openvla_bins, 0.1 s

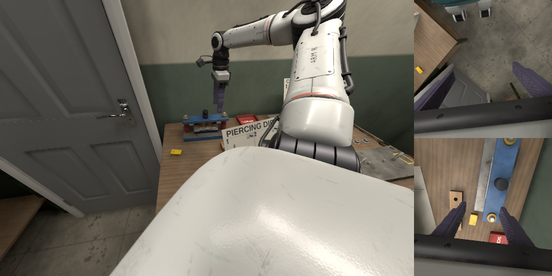R 52 -158 675, -1 76 66, -17 -65 74, 74. L -295 25 8, 0 76 65, -47 57 -67, 128. Base. Head -62 40. Camera 515, 0 -76 -65

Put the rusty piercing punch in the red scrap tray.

141 141 124 128 128 128 147 128 128 128 128 128 128 255 128 128 128 128 128
